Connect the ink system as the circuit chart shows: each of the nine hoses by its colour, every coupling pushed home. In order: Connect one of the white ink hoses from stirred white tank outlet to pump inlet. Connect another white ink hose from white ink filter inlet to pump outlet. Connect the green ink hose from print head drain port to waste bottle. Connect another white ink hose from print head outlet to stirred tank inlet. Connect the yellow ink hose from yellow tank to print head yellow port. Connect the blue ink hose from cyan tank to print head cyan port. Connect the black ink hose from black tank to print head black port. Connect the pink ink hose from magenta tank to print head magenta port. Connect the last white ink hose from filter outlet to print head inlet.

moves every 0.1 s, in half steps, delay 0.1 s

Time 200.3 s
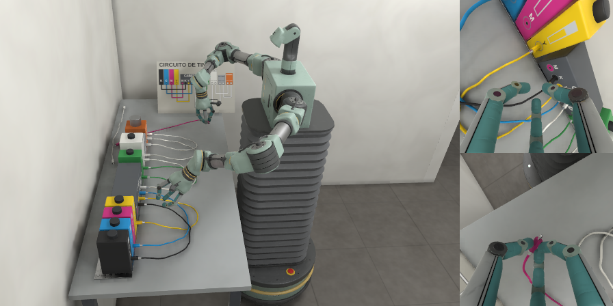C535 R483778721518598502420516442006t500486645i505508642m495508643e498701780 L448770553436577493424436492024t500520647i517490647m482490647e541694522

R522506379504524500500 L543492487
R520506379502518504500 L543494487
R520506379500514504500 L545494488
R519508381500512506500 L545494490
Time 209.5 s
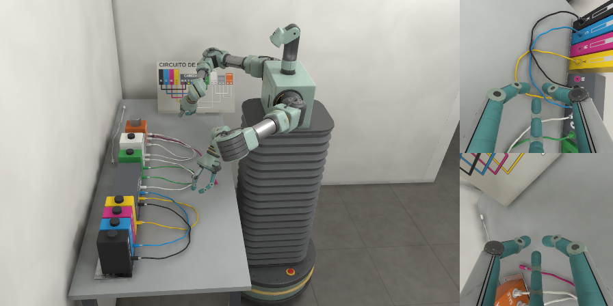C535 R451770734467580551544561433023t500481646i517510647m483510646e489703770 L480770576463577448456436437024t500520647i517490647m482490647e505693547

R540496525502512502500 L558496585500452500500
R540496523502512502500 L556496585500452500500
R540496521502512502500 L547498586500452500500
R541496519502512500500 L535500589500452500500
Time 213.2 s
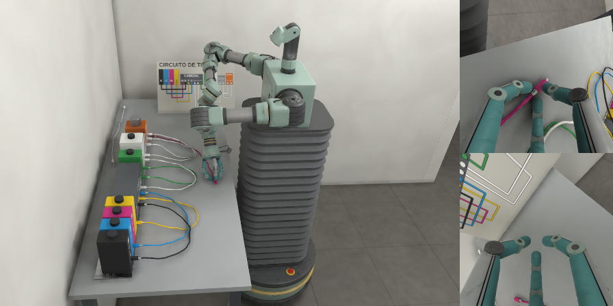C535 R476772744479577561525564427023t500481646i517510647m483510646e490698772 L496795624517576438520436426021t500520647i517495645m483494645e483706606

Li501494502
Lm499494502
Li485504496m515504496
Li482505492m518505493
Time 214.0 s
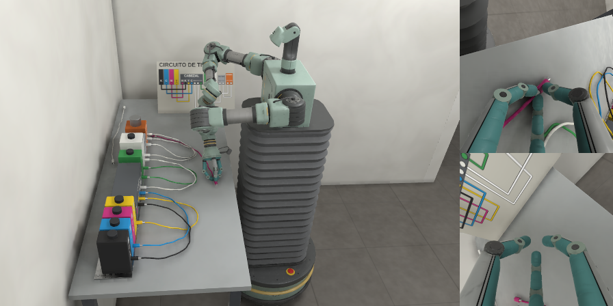C535 R476772744479577561525564427023t500481646i517510647m483510646e490698771 L496796624517576438520436426010t500520647i509498643m491498643e483707606

hold
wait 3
L505484492
L505470490
L503470490m510501496
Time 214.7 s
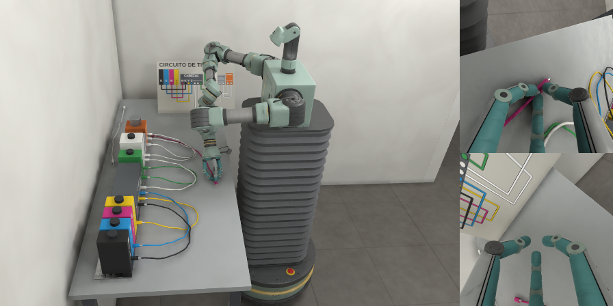C535 R476772744479577561525564427023t500481646i517510647m483510646e490698771 L496795623517576438520436426009t500520647i509498644m491498644e482705605

Li488502494m511502495
Li487503494m513503494
L502496498i486503493m513503494
Li485503493m514503494
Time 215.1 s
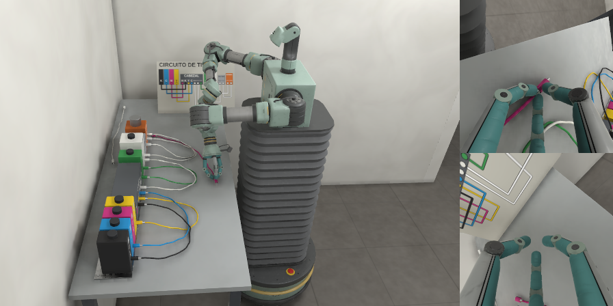C535 R476772744479577561525564427023t500481646i517510647m483510646e490698771 L496793623517577438520436426009t500520647i509499644m492498644e482703604

Lm514503493
B500506500
B500517500
B500529499
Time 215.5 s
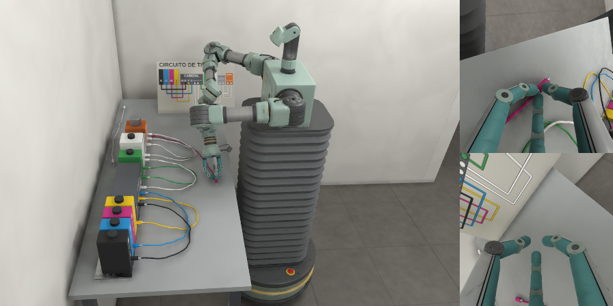C535 R476772743480577560525564427023t500481646i517510647m483510646e490698768 L496792622517576437520435426008t500520647i509499644m492499644e483703601

B500540499
B501550500
B501559500
B501565499
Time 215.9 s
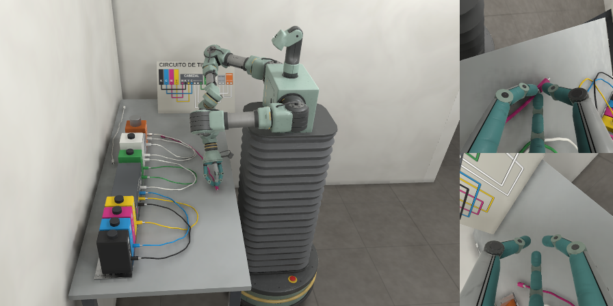C535 R478772725479577561525564427023t500481646i517510647m483510646e491697748 L498792603517577438520436426008t500520647i509499644m492499644e484703581

B500568499
B500569499
B501568499
B501565499
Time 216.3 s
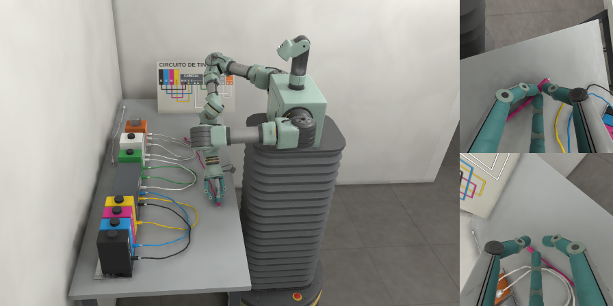C535 R481772697480577561525564427023t500481646i517510647m483510646e495698722 L500792576516577438520436426008t500520647i509499644m492499644e487703555

B500559499
B500551499
B501542499
B501531500
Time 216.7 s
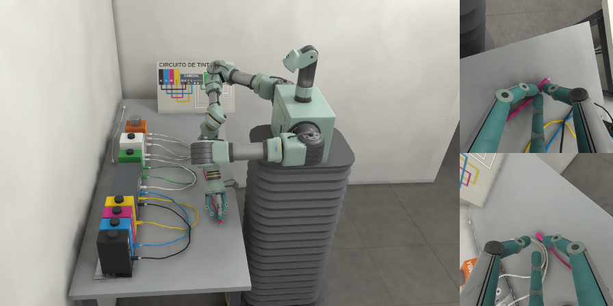C535 R483772672480576561524564427023t500481646i517510647m483510646e498698700 L503793550516577438520436426008t500520647i509499644m492499644e489703533

B500519500
hold
hold
hold
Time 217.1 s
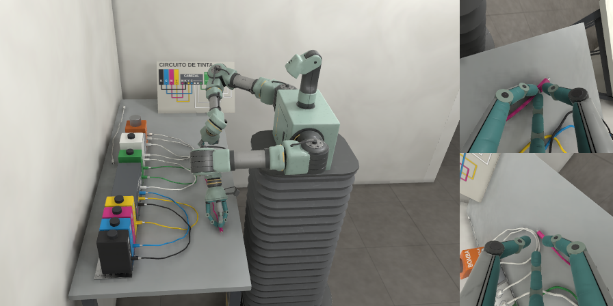C535 R484772667480577561524564427023t500481646i517510647m483510646e498698696 L503793545516577438520436426008t500520647i509499644m492499644e489703529

hold
hold
hold
R504498472 L510498473500504500500
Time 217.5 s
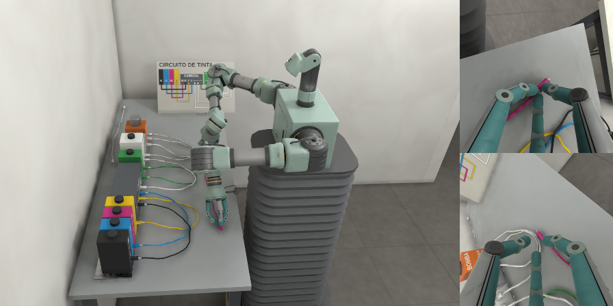C535 R483772668480577561524564427023t500481646i517510647m483510646e498698695 L503792547516576438520436426008t500520647i509499644m492499644e489703528

R505500454 L517498453500508500500
R507504428 L525498428500510500500
R508506412 L528500412500512500500
R511514405 L531500404500512500500e512502419
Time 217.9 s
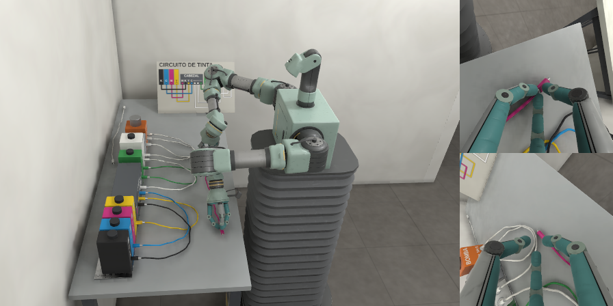C535 R484773660480577561524564427023t500481646i517510647m483510646e490696684 L505792538514576437516436425008t500520647i509499644m492499644e490702520

R511524409 L531500408500512500500e516508419
R509540432 L525500432500510500500e513504437
R507550458 L517498459e509502461
R505540482 L507498482
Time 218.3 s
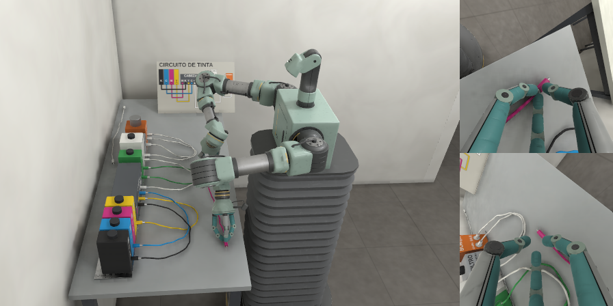C535 R485778646480576561524565428023t500481646i517510647m483510646e484701669 L510793524509577437511436424008t500520647i509499644m492499644e492703509

R502520494498498500500
hold
hold
L504498498
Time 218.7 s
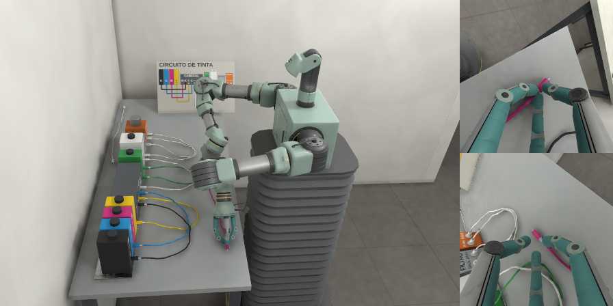C535 R485782645480577561525564427023t500481646i517510647m483510646e484704669 L510793523509576436511436424008t500520647i509499644m492499644e492703508

R500500500
R491516507500506500500
R483534517500510500500e515544521
R476550520500514500500
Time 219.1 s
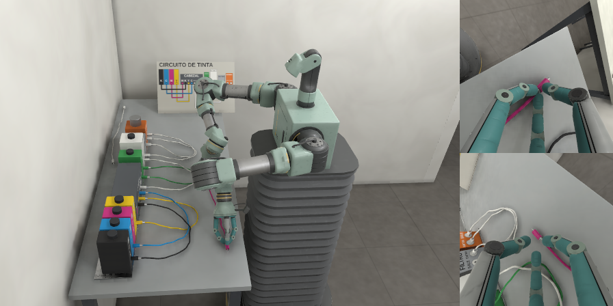C535 R484785645481577561523564427023t500481646i517510647m483510646e484706670 L510793522509576436511436424008t500520647i509499644m492499644e492703508

R478556521500512502500
R485556515500508502500
R495550508
R500532502
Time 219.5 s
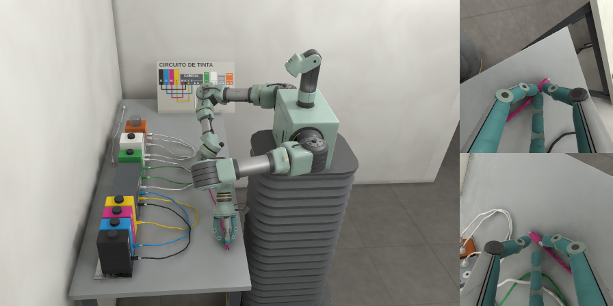C535 R481793648485577562519564426023t500481646i517510647m483510646e487715673 L510793523509576436511435424008t500520647i509499644m492499644e492703508

hold
Rm499505502
Ri502506502m498506502
Ri502507503m498507503
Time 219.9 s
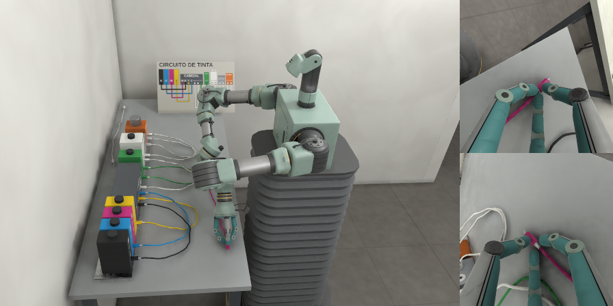C535 R480796648484577562518564425019t500481646i517504645m484504645e487716673 L510793522509576436511436424008t500520647i509499644m492499644e492703508

R504506504i488498499m512498499
Ri481495491m518494491
Ri483495491m517495491
Ri492499496m508499496
R504500502t500501500i491500497
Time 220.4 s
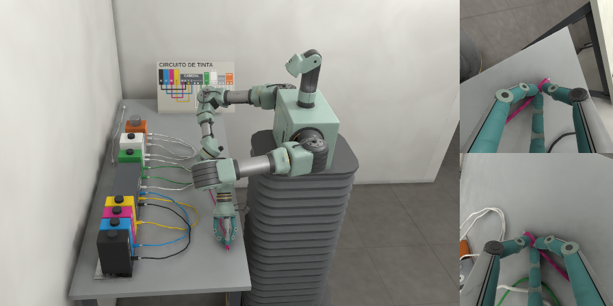C535 R480796648484577562519564426009t500480646i509501643m491501642e487717673 L510793523509576436511436424008t500520647i509499644m492499644e492703508

Ri490499496
Rm509500497
hold
hold
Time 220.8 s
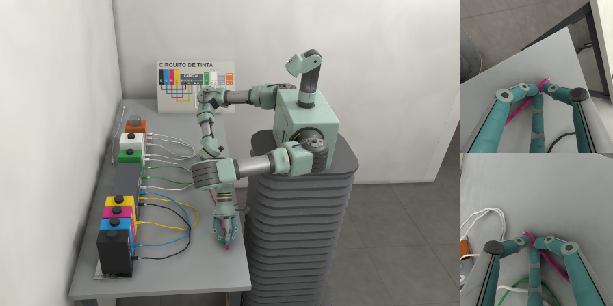C535 R480796648484577562519564426009t500480647i509501643m491501643e487717673 L510793523509576436511436424008t500520647i509499644m492499644e492703508

hold
R502478498 L498486502500502500500
R499456490500496500500 L494474500500506500500
R482436475500484500500 L479458490500520500500
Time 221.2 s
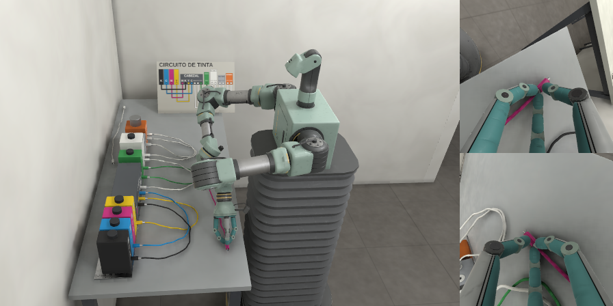C535 R480793648484577562519564426009t500480647i509501644m491502644e487714672 L509791523508576436509436424008t500520647i509499644m492499644e492701508

R467430458500472500500i488498494m511498495e484458477 L464450475500532500500
R456434445500462500500i487497493m513497494e486468475 L450446464500544500500
R452440436500458500500i486497493m514497493e488478475 L443448462500548500500
R451448434502456500500i485496492e490490475 L440452464500548500500
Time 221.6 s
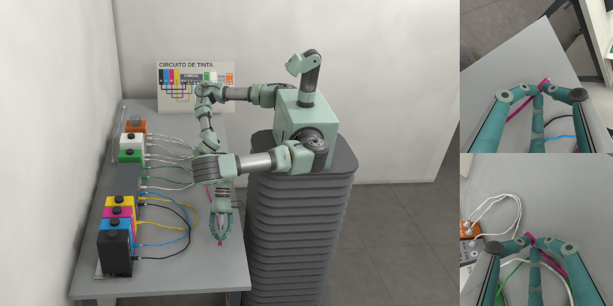C535 R473783640473577558533564430009t500480647i509501644m492501644e484708669 L501783518494577436493436424008t500520647i509499644m492499644e493694503

R449454430502456500500i484497492e490496473 L440458470500548500500
R451464428500456500500 L438464474500550500500
R451474424500456502500 L437472478500550500500
R454482419500456502500 L435480483500550502500
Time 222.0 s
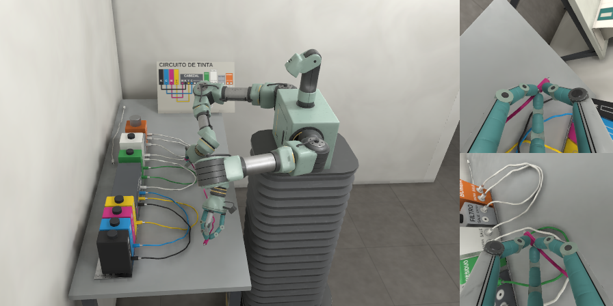C535 R464777627459577549550564442008t500480647i509501644m492501644e483707664 L490777513477577441471436429008t500520647i509499644m492499644e497690492

R454488415500456502500 L435486487500548502500
R456494411500456500500 L434494491500548502500
R458496407500456500500 L434498495500550502500e537536436
R459498403498456500500e500534474 L432498501500550502500e538540443
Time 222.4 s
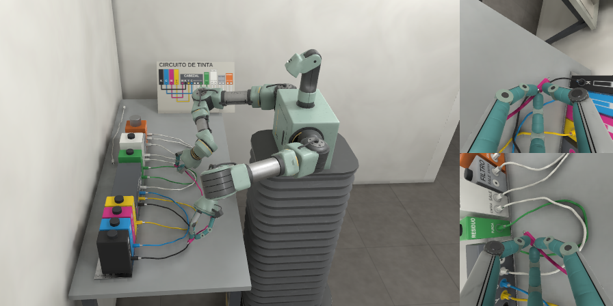C535 R455776612448577537563564457008t500480647i509501644m492501644e482713658 L478776512460577450452436440008t500520647i509499644m492499644e503693482

R461496399498456502500e505554458 L429498505500550502500
R461496395498456502500 L427496509500550500500
R464502391500456502500 L425500513500550500500
R464508385500456500500 L422506519500550500500
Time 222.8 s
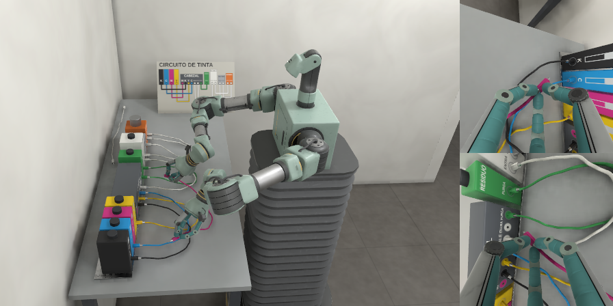C535 R448776593440577522572564474008t500480647i509501644m492501644e482721650 L465776513448577463437436456008t500520647i509499644m492499644e509698474

R464516379500456500500 L422516523500550502500
R467524375498456500500 L422526529500550502500
R467528373498456502500 L421530533500550502500
R471530376498458502500 L423532535502548500500
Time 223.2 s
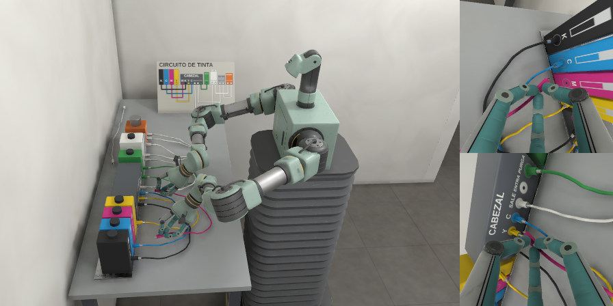C535 R441780572437577507577564493008t500480647i509501644m492501644e483725637 L450780517439577479427436477008t500520647i509499644m492499644e510702472

R470528386498460502500 L427528533502544500500
R466522415498470502500 L434520525502532500500
R461514451 L443512516502520500500
R469504482 L463504507
